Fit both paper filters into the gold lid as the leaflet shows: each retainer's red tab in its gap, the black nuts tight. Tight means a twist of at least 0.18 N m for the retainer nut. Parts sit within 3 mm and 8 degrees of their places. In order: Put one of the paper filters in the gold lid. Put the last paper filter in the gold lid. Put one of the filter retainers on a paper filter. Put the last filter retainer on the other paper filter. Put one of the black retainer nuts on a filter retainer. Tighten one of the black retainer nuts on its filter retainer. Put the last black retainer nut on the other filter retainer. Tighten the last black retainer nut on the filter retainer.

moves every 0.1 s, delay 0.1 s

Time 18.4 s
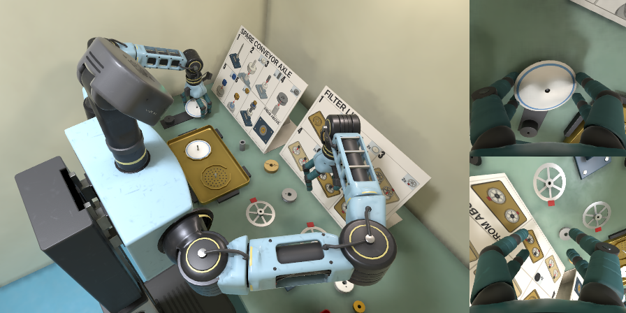C551 R562700384500600500401500489056t519465631i519537631m481537631r481463631e556642307 L461735502500600500575500434081t519548631i519451631m481451631r481549631e399652467

R490555453500441500500i500498499m500498499r500502499e496518461 Lt500499500
R491551458500446500500t500502499i500497499m500497499r500503499e495516466 L499494499
R492546466500455501500t500502499i500497499m500497499r500503499e495515475 L499486498
R495540476500468500500t500501500i500499500m500499500r500501500e497511488 L501477493
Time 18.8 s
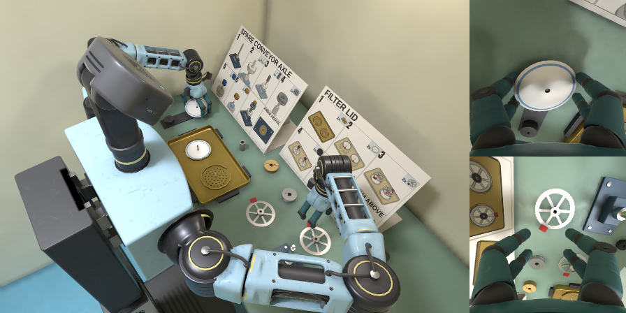C551 R559719368500600500429500430049t519468631i519533631m481533631r481467631e555648293 L461735502500600500575500434081t519548631i519451631m481451631r481549631e399651468

R497533487500482500500t500499500e499509496 L505472483
R499524494500492500500e500507502 L509475465
Re500506502 L515483445
L519492428
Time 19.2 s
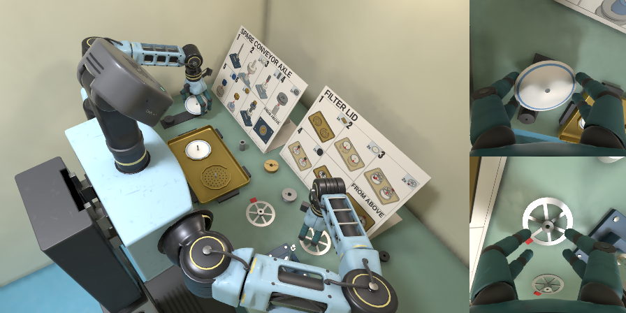C551 R558731363500600500452500412048t519468631i519532631m481532631r481468631e554652290 L463727498500600501575500434081t519548631i519451631m481451631r481549631e395650466

L522498418
R499500499 L523499414
L523499413
L522500413
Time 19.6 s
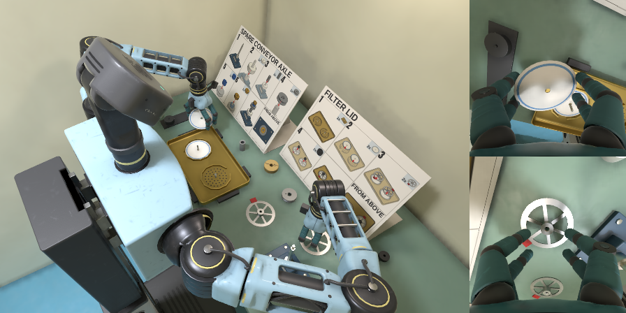C551 R558732363500600500452500412049t519468631i519532631m481532631r481468631e554653290 L469725473500600501575501434081t519548631i519451631m481452631r481549631e395650467

L522500413e541504510
L522500414e550504510
L522499414e560504508
L520501422
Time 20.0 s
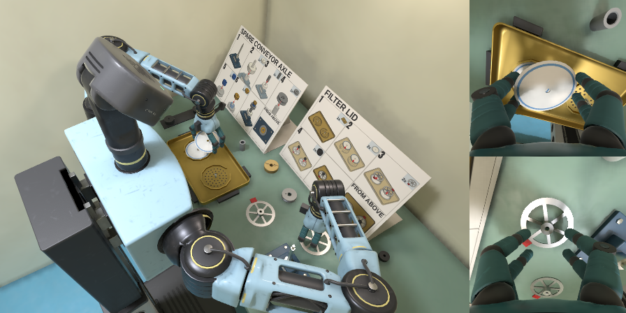C551 R558732363500600500452500412049t519468631i519532631m481532631r481468631e554653290 L477725445500600501575501434081t519548631i519451631m481452631r481549631e407651470

L516505434
L511511453
L505516472
L502516487
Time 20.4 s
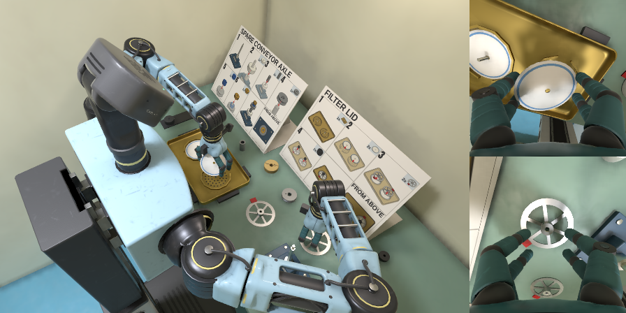C551 R558732362500600500452500412049t519468631i519532631m481532631r481468631e554653290 L483726422500600501575501434081t519548631i519451631m481452631r481549631e426654470

hold
hold
L499501499
hold
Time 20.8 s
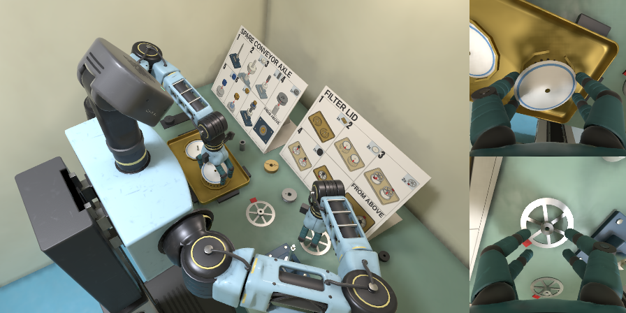C551 R558732363500600500452500412049t519468631i519532631m481532631r481468631e554653290 L483731419500600500575501434081t519548631i519451631m481452631r481549631e429656469

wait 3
R499499499
hold
hold
L499504501
L499508501
L499509501
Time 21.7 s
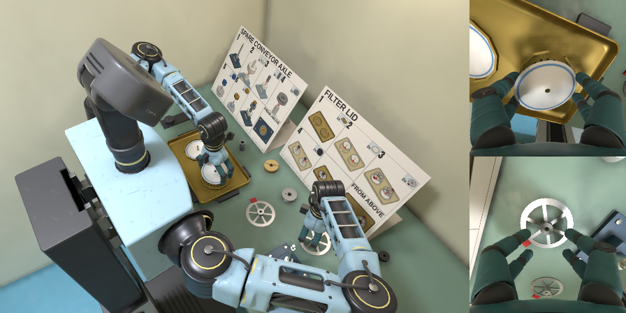C551 R558732362500600500452500412049t519468631i519532631m481532631r481468631e554653290 L483731419500600500575500434081t519548631i519451631m481452631r481549631e429657469

L499507500
L499505500
L499506500
L499505500
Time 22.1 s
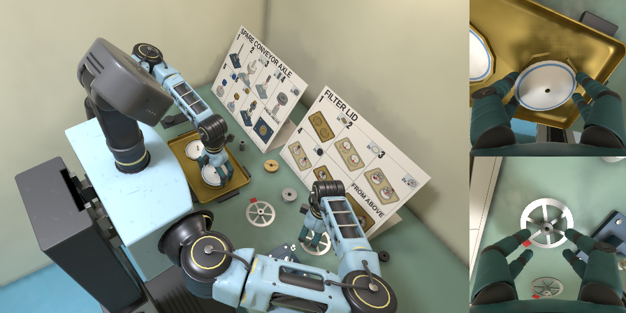C551 R558732362500600500452500412049t519468631i519532631m481532631r481468631e554653290 L483734419500600500575500434081t519548631i519451631m481452631r481549631e429658469

L499505500
hold
hold
hold
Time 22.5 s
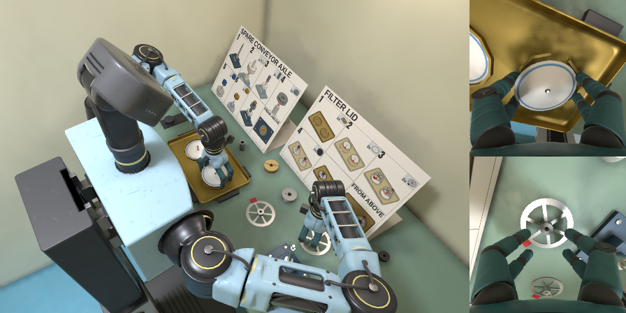C551 R558732362500600500452500412049t519468631i519532631m481532631r481468631e554653290 L483736420500600500575500434081t519548631i519451631m481452631r481549631e429659469

hold
Lm500501500
Lt500501500m500501500
Lt500502500i500498500m500498500r500502500
Lt500505500i500495500m500495500r500505500
Lt500508500i500492500m500491500r500508500
L500498499
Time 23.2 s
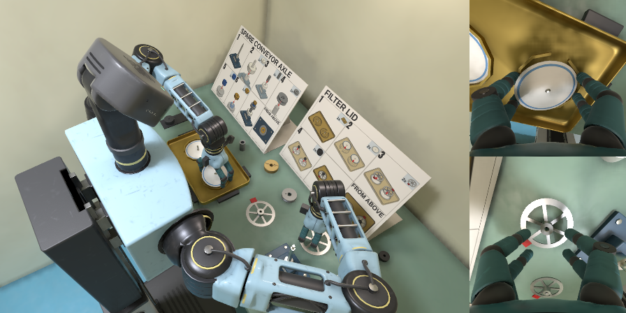C551 R558732362500600500452500412049t519468631i519532631m481532631r481468631e554653290 L483736420500600500575500434084t519550631i519450631m481450631r481550631e429659469

L500494499m500495500
L499489499
L499485500
L499485500i500499500r500501500
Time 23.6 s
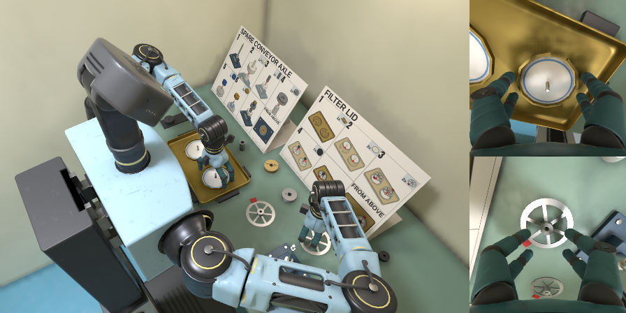C551 R558732362500600500452500412049t519468631i519532631m481532631r481468631e554653290 L483734419500600500575500434097t519557631i519444631m481443631r481556631e429658469

L499489500
hold
R499499500
hold
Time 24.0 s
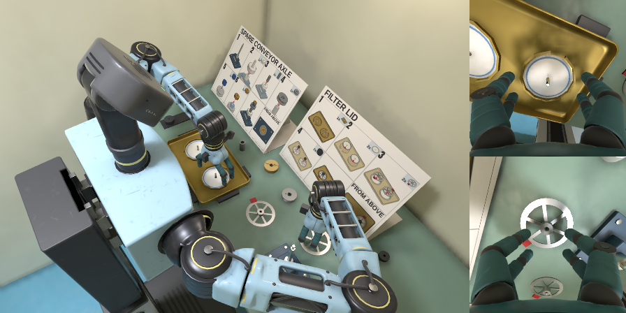C551 R558732362500600500452500412049t519468631i519532631m481532631r481468631e554653290 L483730419500600500575500434098t519557631i519443631m481443631r481557631e429657469

hold
R499510500t500512500i500488500m500488500r500512500 L499492499t500488500i500511500m500512500r500489500
R499518501 L499486500
R499518501t500512500i500488500m500488500r500512500 L501482506t500489500i500511500m500511500r500489500
R499510500500500499500t500510500i500489500m500489500r500511500 L503484515t500489500i500511500m500511500r500489500
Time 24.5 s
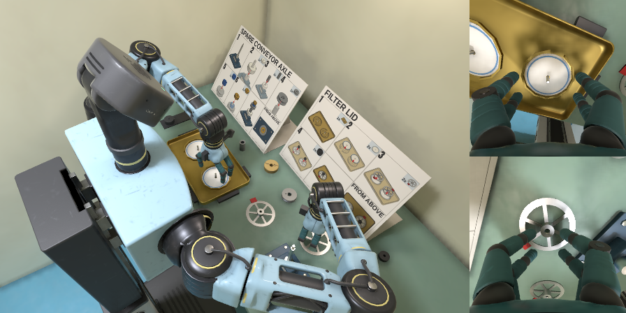C551 R558736363499600500452500412030t519478631i519523631m481523631r481477631e554654291 L483727420500600500575500434080t519547631i519451631m481452631r481549631e428656469

Rt500504499i500494498m500494498r500506498 L506487535t500488500i500511500m500512500r500489500
Rt500503500i500496500m500496500r500504500 L510489554t500489500i500511500m500512500r500489500
Rt500503499i500494498m500495498r500505498 L513490573t500495500i500510500m500505500r500490500
Rt500510497i500486495m500487495r500513495 L515490582t500497500i500505500m500505500r500495500
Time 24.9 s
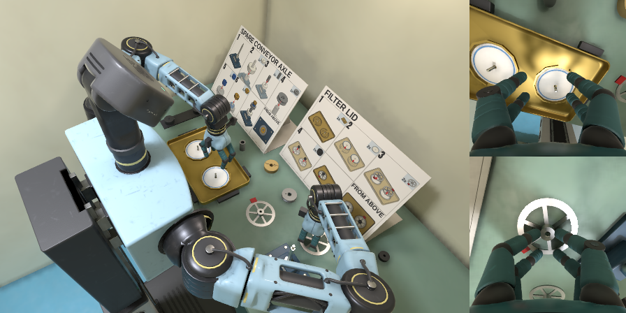C551 R558737363500600500452500412019t519483631i519518631m481516630r481484630e554655291 L486723432500600500575500434055t519534631i519463631m481464631r481537631e423653470

R499500500t500515494i500478490m500479491r500521491 L515490586i500501500m500502500r500499500e488492500
Ri500477489m500482491r500518491 L515490582t500493499i500507499m500509499r500493499e496493500
Rt500515494i500476489m500487494r500513494 L512492566t500499500i500501500m500501500r500499500e502494500
R499498499t500515494 L508495547501500499500i500501500m500501500r500499500
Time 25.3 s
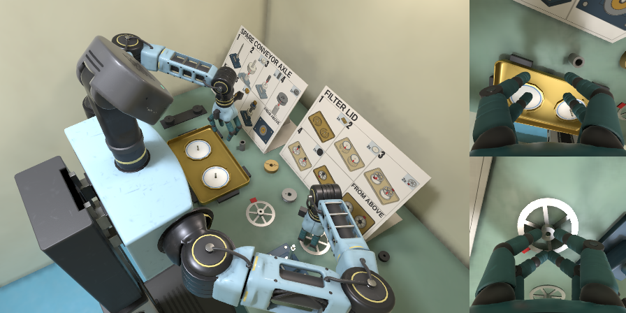C551 R558737363500600500452500412015t519485630i519516630m481506627r481494627e554654291 L492720459499600499575500434046t519530631i519468631m481469631r481532631e417650471

R499490499 L504497526
R497481500500501500500 L502498511
R490470506500505500500
R479464515500510500500
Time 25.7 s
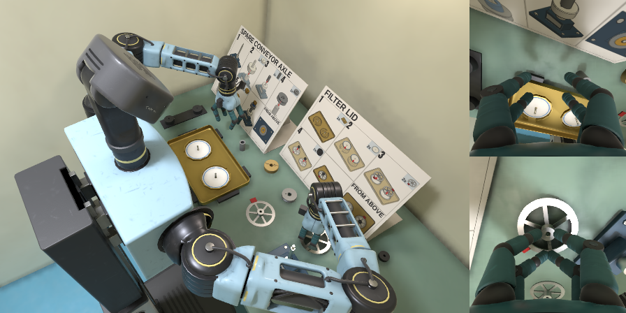C551 R557734363500600500451500413015t519485630i519516630m481506627r481494627e554653291 L494719469500600499575499434048t519532631i519468631m481468631r481532631e418650471

R463471530500518500500
R449482542500524500500
R438493550500528500500
R433497553500529501500e499508567
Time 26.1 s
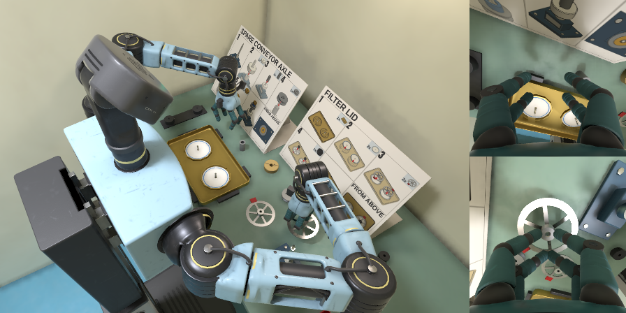C551 R545725373501600500434500424015t519485630i519516630m481506627r481494627e555651298 L494719469500600500575500434048t519532631i519468631m481468631r481532631e418650471

R431499554500530501500e493508572 Le502500500
R431499554500530500500e486508574 L499499499
R431499554501530500500e478509574
R430499554501530500500
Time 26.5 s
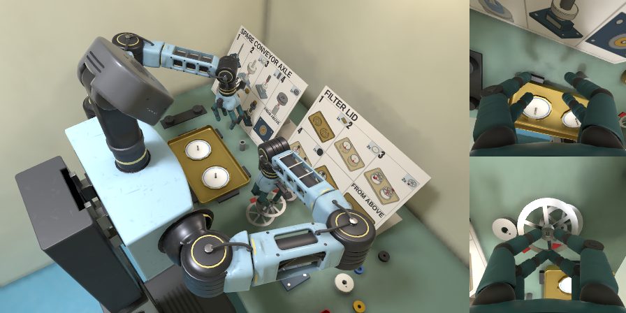C551 R523725392501600499413500451015t519485630i519516630m481506627r481494627e554654321 L494719469500600500575500434048t519532631i519468631m481468631r481532631e418650471

R430499554501530501500
R431499554501530501500
R434500552501530500500
R438500549502529500500
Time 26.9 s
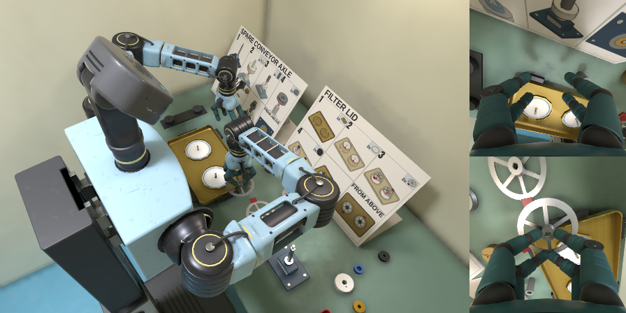C551 R500725411500600498401500483015t519485630i519516630m481506627r481494627e543657345 L493719469500600500575500434048t519532631i519468631m481468631r481532631e418649471

R451500538502524500500
R466502526502517500500
R483506513
R493510505501504500500
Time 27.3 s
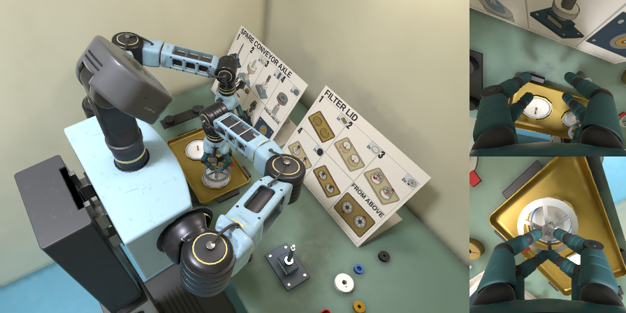C551 R484725423500600499400500509015t519485630i519516630m481506627r481494627e528660360 L493719469500600500575500434048t519532631i519468631m481468631r481532631e418649471

R499509500
hold
hold
hold
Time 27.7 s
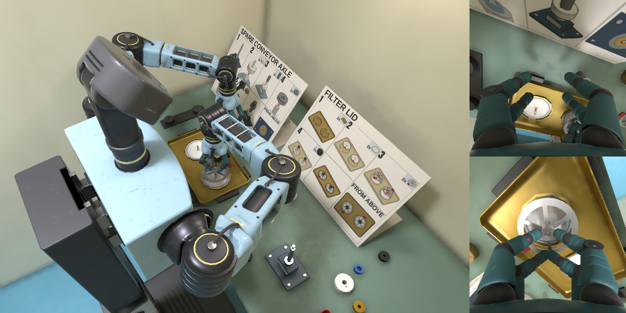C551 R484728424500600499401500511015t519485630i519516630m481506627r481494627e525661361 L494719469500600500575500434048t519532631i519468631m481468631r481532631e418649471

hold
hold
hold
R501499498
L500499498
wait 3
R499502498501500500500
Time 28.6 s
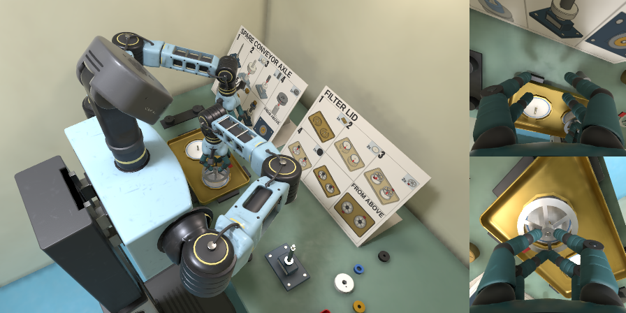C551 R484728424500600499401500511015t519485630i519516630m481506627r481494627e526661361 L494719469500600500575500434048t519532631i519468631m481468631r481532631e418649471

R499504497502500501500
R499507497
R499508497
R499512498
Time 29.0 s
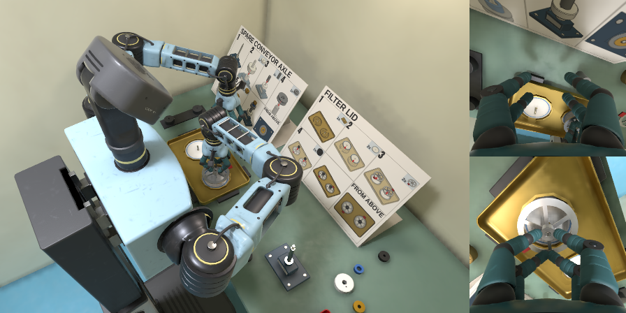C551 R484730424500600501401499511015t519485630i519516630m481506627r481494627e526662360 L494719469500600500575500434048t519532631i519468631m481468631r481532631e418649471

R499516498
R500515499
R500512499
hold
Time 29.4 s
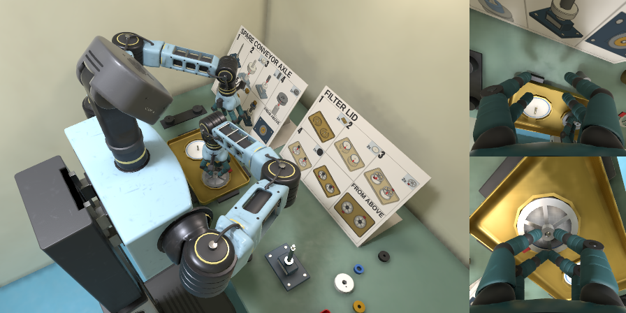C551 R484735424499600501401499511015t519485630i519516630m481506627r481494627e525664360 L494719469500600500575500434048t519532631i519468631m481468631r481532631e418649471

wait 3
R500500498t500508497i500488496m500494497r500506497
Rt500501500i500499500m500499500r500499500
Rt500498500i500502500m500502500r500498500
R499499499t500496500i500504500m500504500r500496500 L500498499
R499492499t500493500i500506500m500510501r500491501 L500492499
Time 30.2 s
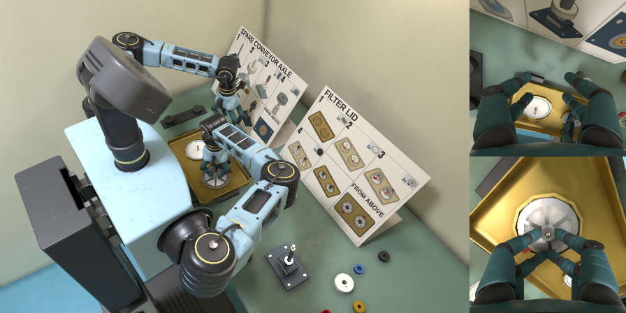C551 R484736424499600501401499511018t519484630i519518631m481507628r481492628e525665360 L494719469500600500575500434048t519532631i519468631m481468631r481532631e418649471

R500482497t500493501i500506500m500512503r500489503 L500486498
R504464490t500496501i500503500m500511503r500489503 L499484492
R510450480m500508502r500492502 L498487483500499500500
R522447463m500505501r500494501 L497491464500498500500
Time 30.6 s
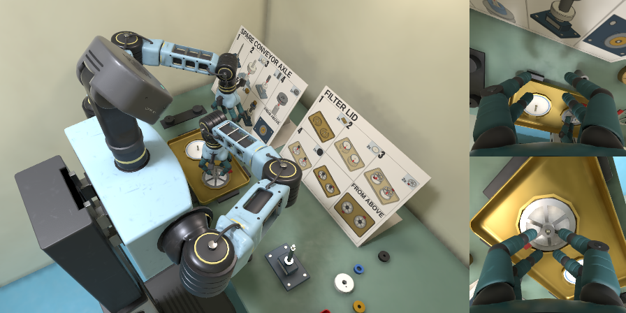C551 R484731423499600501401499511031t519476631i519523631m481517630r481483630e527663360 L494716468500600500575499434048t519532631i519468631m481468631r481532631e418648471

R533453447m500504501 L497495445500496500500
R543469435r500498501 L500498427500496501500
R549483429 L503499417500496501500
R553494429 L507500412499496501500e542501497
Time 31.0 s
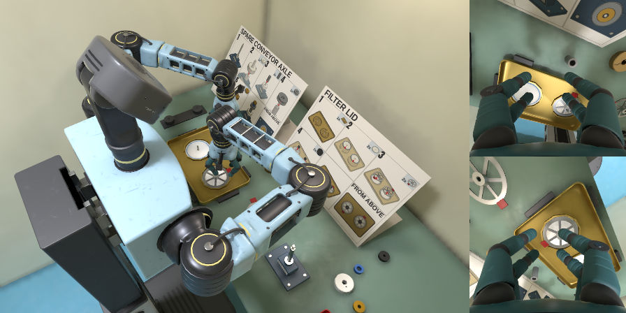C551 R493715409499600502401499511031t519476631i519523631m481522631r481478631e541655348 L493714454501600500577500437048t519532631i519468631m481468631r481532631e419648471

R557498431 L511500412499495500500e551500494
R560500434 L517500413499495500500
R563500437 L523499414499495500500
R567500441 L529499416499495500500
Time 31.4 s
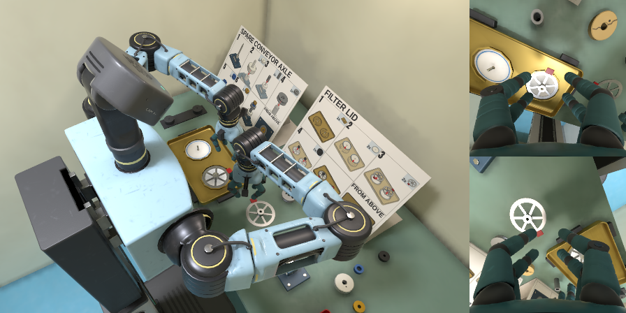C551 R511714386499600503401499511031t519476631i519523631m481523631r481477631e554653321 L496714425500600501581500441048t519532631i519468631m481468631r481532631e434648469

R570500445e499490418 L535501417499495500500
R573500450499501499500 L539507420499496500500
R575500454 L541516426499496500500
R578500459 L537531439499496499500
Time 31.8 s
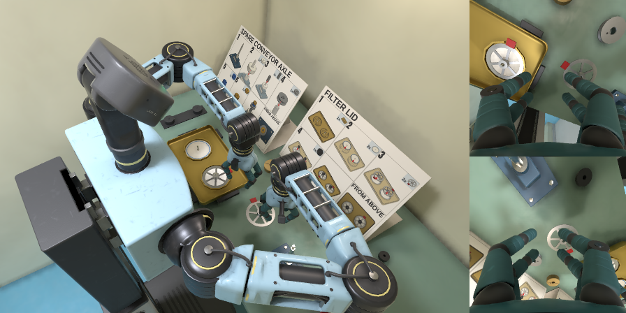C551 R534714368499600502401499511031t519476631i519523631m481523631r481477631e555651293 L507714398499600501584501445048t519532631i519468631m481468631r481532631e460651457

R581500464499500499500 L530544454
R582500469499499499500 L519545473
R583499474499497499500 L509536487
R585499479499486499500 L502521496
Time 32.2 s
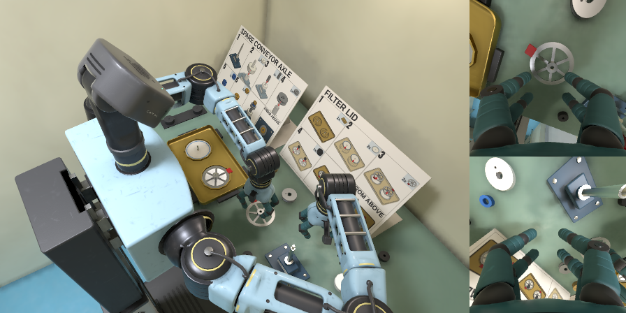C551 R560714355499600502401498511031t519476631i519523631m481523631r481477631e550650279 L518726380499600500586501448048t519532631i519468631m481468631r481532631e474658442

R586500483500472498500
R586506487500456498500 L499503500500499499500
R583514491500446497500e513504539
R571530494500447497500
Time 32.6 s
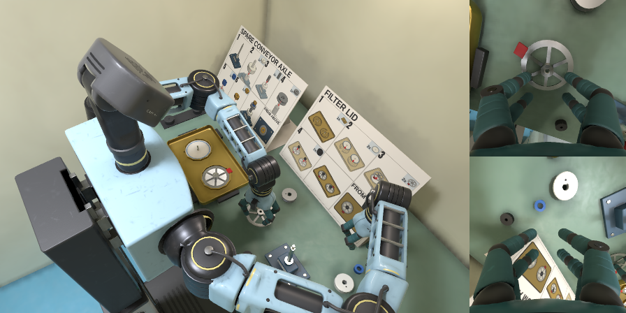C551 R589715348498600501401498486031t519477631i519523631m481523631r481477631e552650282 L518732379500600500586500448048t519532631i519468631m481468631r481532631e474660440

R555543497500455497500
R533544498500471497500
R516535499500485497500
R504521499500494497500
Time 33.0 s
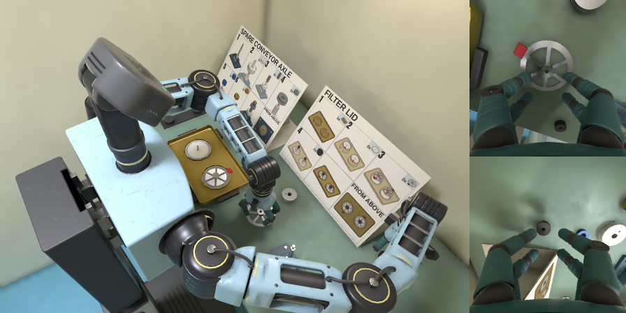C551 R609726347497600501422498437031t519477631i519523631m481523631r481477631e555655296 L519732379500600500586500449048t519532631i519468631m481468631r481532631e474660440

hold
hold
hold
hold
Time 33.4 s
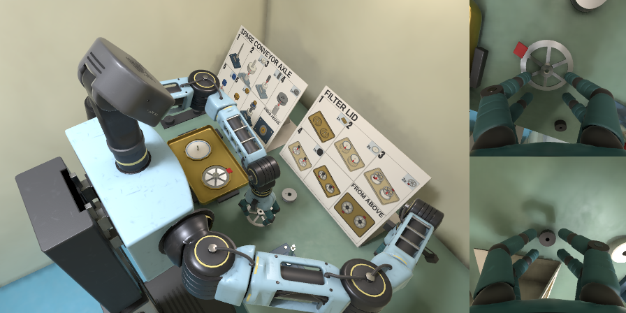C551 R610732347499600501425500433031t519477631i519523631m481523631r481477631e555657297 L518732379500600500586500449048t519532631i519468631m481468631r481532631e474660440

hold
hold
L498500501
R497498501 L497500502
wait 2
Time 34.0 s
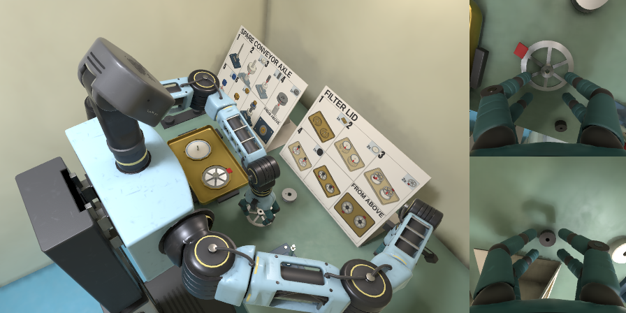C551 R610732347500600501425500433031t519477631i519523631m481523631r481477631e555657297 L518732380500600500586500449048t519532631i519468631m481468631r481532631e474660440

hold
hold
L499509500t500490500i500510500m500510500r500490500
L499518500t500488500i500512500m500512500r500488500
L499518500t500487500i500512500m500512500r500488500
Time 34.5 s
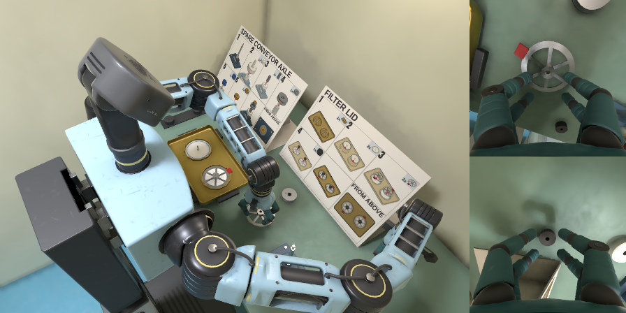C551 R610732347500600501425500433031t519477631i519523631m481523631r481477631e555657297 L518733380500600500586500449040t519528631i519472632m481472631r481528631e474661440

L499511501500501500500t500491500i500509500m500509500r500491500
L499503501t500495499i500508498m500508498r500492498
Lt500496500i500505500m500505500r500495500
Lt500495498i500507498m500507498r500493498
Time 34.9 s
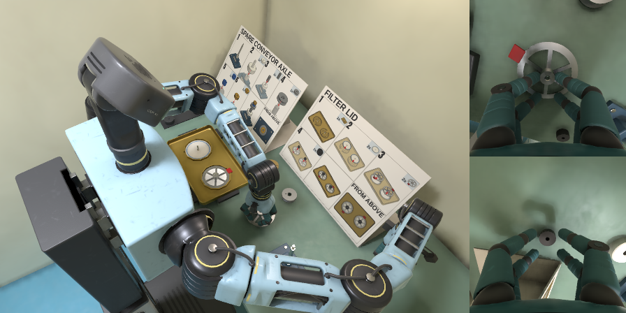C551 R610732347500600501425500433031t519477631i519523631m481523631r481477631e555657297 L518737380500600500586500448019t519517631i519482631m481483631r481517631e474663439

Lt500489496i500515494m500514495r500486495
Lt500484493i500524489m500521490r500479490
Lt500486494i500523490m500516492r500484492
Lt500485494i500523490r500489494
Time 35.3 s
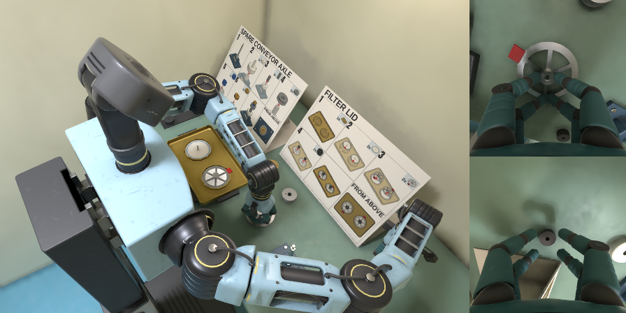C551 R610732347500600501425500433031t519477631i519523631m481523631r481477631e555657297 L518737380500600500586500448015t519515630i519484631m481494627r481506627e474663439

L499498500i500522490m500510495r500490495
L499491500t500486495i500521491m500509496r500491496
L497481502500499499500t500487495
L491470510500492499500i500520491m500508496r500492496
L483464522500483500500t500488496i500520492
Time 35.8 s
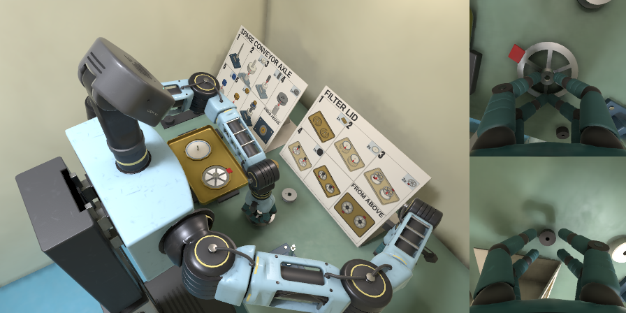C551 R610732347500600501425500433031t519477631i519523631m481523631r481477631e555657297 L518735380500600500586500448015t519515630i519484631m481494627r481506627e474662440

L470471540500470500500i500519493m500507497r500493497
L459482556500460501500t500489496i500518493m500506497
R498499501 L450492567500453501500r500494497e437492553
L446497572500450501500t500490496i500516493m500504498r500495498e426492550
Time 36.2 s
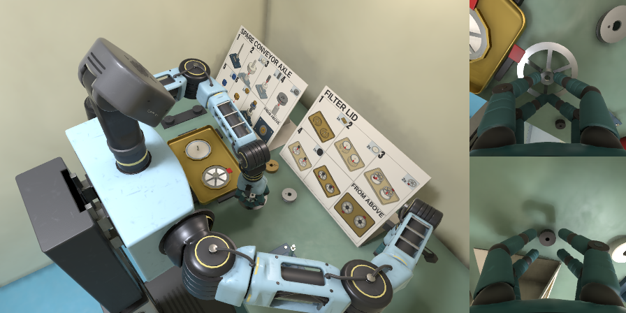C551 R610732347500600501425500433031t519477631i519523631m481523631r481477631e555657297 L511726391501600500597499474015t519515631i519483631m481494627r481506628e465657452

L445499574500449501500t500491497i500515494m500503499r500496499e417493543
L444500573500449501500r500497499e412493533
L444500573500449501500i500514495m500502499e406493523
L444500573500449501500t500492497r500498499e407491511
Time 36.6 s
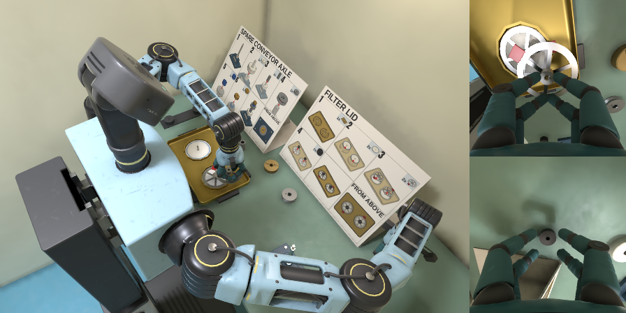C551 R610732347500600501425500433031t519477631i519523631m481523631r481477631e555657297 L494725415501600499595499531016t519515631i519483631m481494628r481507628e439655467

L446500571500450502500i500513495m500501499
L450500567500452502500t500493497i500512495r500499499
L460501553501461502500t500493498
L472503537501472501500i500513495
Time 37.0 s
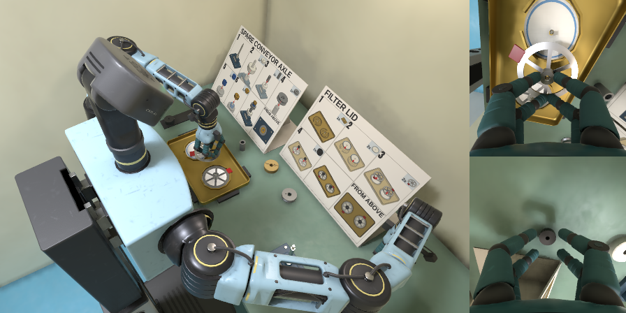C551 R610732347500600501425500433031t519477631i519523631m481523631r481477631e555657297 L477725439501600499564500577016t519515631i519483631m481493628r481507628e408652470

L484508520501484501500t500491497i500516494m500504498r500496498
L493511508m500505498r500495498
L497509502m500504498r500496498
hold
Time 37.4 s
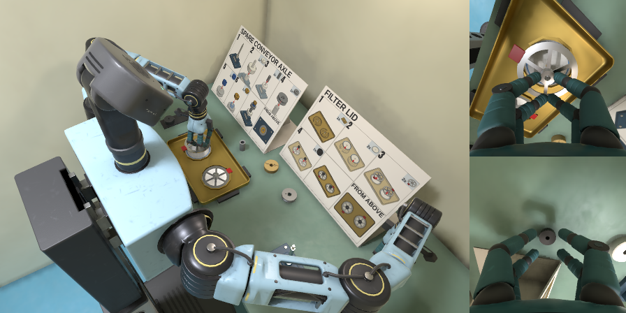C551 R610732347500600501425500433031t519477631i519523631m481523631r481477631e555657297 L470727449501600500542500591016t519515631i519483631m481493627r481507628e398652467

L499501500
Li500514495m500503499r500497499
hold
hold
hold
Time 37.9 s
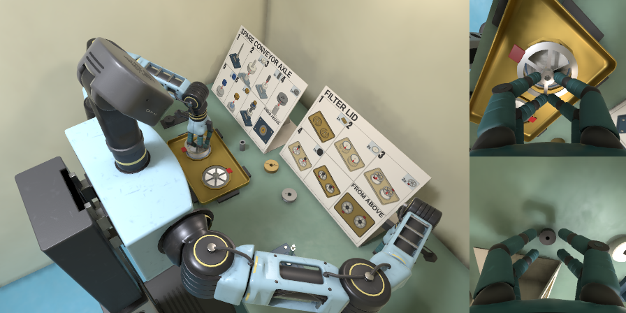C551 R610732347500600501425500433031t519477631i519523631m481523631r481477631e555657297 L470728449500600500542500591016t519515631i519483631m481493628r481507628e398652467

hold
L500499499
Lt500492497m500502499r500498499
hold
Li500513495
Li500514495
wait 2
L499502499500500501500
L499505499500500502500
L499508500
